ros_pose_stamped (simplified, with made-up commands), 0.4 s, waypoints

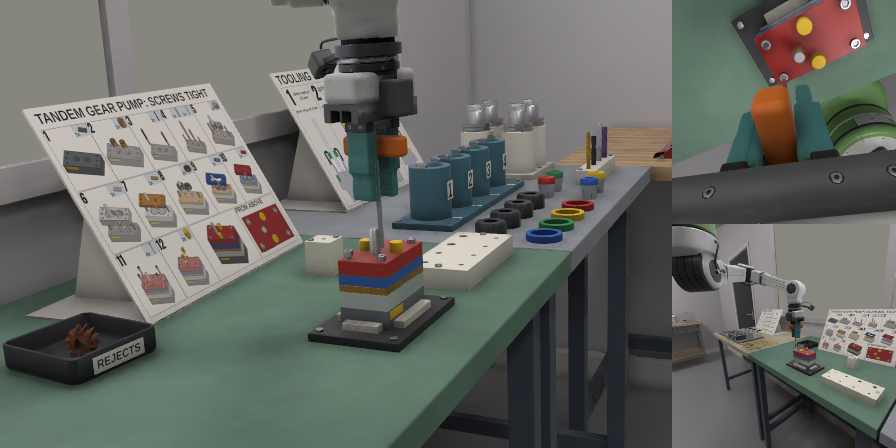R 656 -189 1008, 0 0 -100, -63 -78 0, 21. Base. Camera 612 724 1169, 10 -97 -21, -99 -8 -6
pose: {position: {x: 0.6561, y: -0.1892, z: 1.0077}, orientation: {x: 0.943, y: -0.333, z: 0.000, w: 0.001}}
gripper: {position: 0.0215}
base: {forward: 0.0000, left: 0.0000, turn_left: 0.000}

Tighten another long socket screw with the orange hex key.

pose: {position: {x: 0.6576, y: -0.1844, z: 1.0087}, orientation: {x: 0.991, y: 0.132, z: 0.000, w: 0.000}}
gripper: {position: 0.0000}
base: {forward: 0.0004, left: 0.0001, turn_left: 0.000}
